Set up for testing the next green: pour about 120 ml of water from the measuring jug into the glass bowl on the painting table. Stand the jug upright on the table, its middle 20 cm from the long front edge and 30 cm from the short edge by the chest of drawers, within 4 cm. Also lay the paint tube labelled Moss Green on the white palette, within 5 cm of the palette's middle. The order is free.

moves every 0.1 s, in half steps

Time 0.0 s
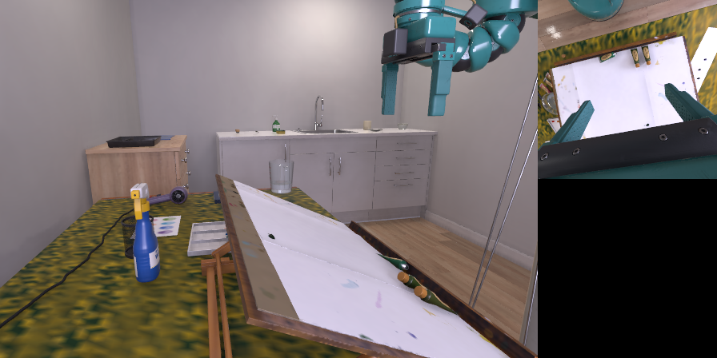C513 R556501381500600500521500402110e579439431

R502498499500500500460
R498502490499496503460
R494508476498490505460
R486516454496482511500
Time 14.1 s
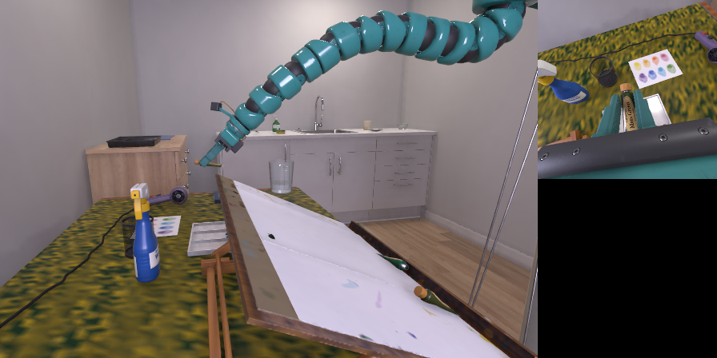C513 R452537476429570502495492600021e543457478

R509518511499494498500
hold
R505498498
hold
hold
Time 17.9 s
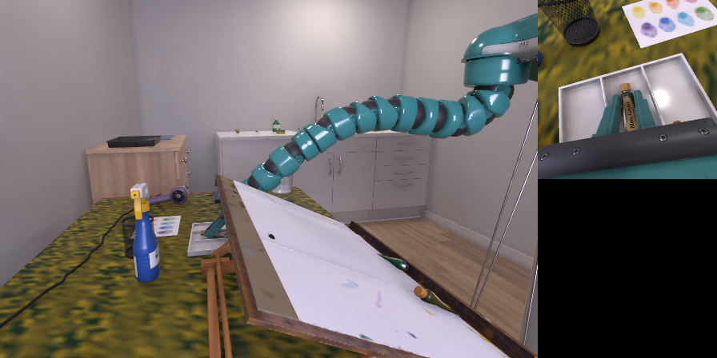C513 R453591477429571500493492599021e543512482

hold
hold
hold
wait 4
R507496497
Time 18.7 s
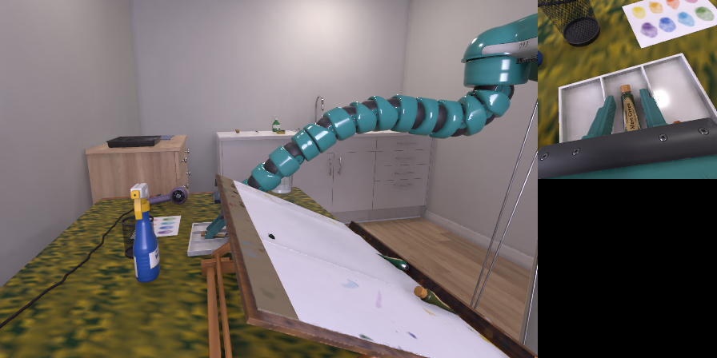C513 R453591477429571500493492599038e543512482

hold
hold
hold
R504494500
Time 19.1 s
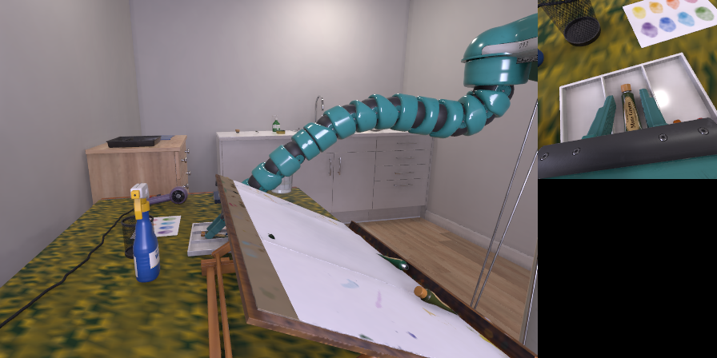C513 R453591477429571500493492599038e543511481

R504484500e501490502
R504470498e499476498
R504454498e500462500
R504446498e501456502
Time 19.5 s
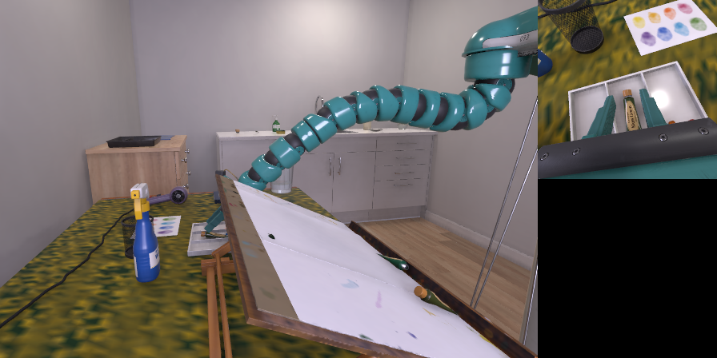C513 R453583477429571500493492599038e543505481

R504450500e501458502
R505452498e500460500
R505454498e501462502
R504454498e500462500
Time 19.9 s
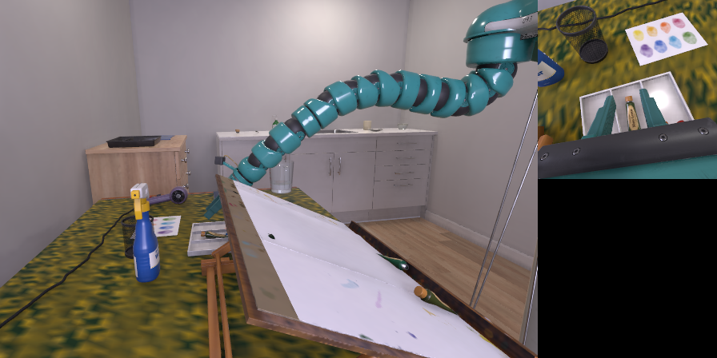C513 R453573477429571500493492599038e543495481

R504454498e501464502
R504462498e502472504
R504476500
R504492498
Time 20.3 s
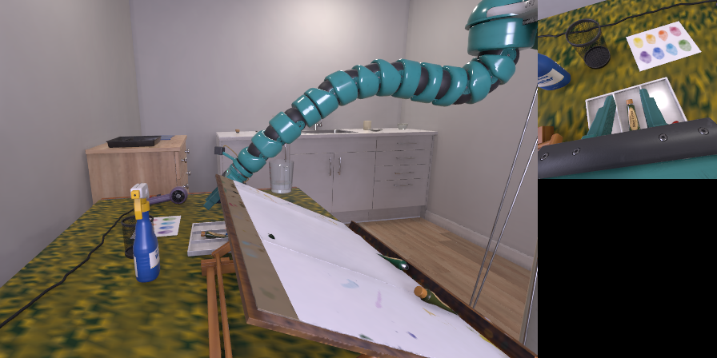C513 R453567477429571500493492599038e543488481

hold
hold
hold
hold
